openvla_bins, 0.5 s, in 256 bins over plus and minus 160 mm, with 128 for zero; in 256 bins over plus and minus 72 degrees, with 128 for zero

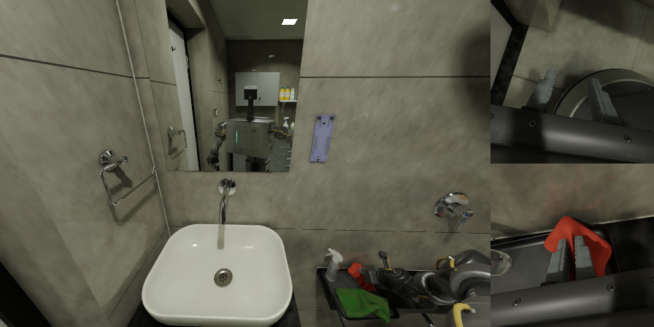R 572 520 793, -4 39 92, 100 -1 5, 9. L -259 882 365, -4 59 81, 100 -3 7, 44. Base. Head -24 22. Camera 1452, 0 -93 -37

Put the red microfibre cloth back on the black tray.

128 148 137 128 128 127 75 128 128 128 128 128 128 102 128 128 128 128 128
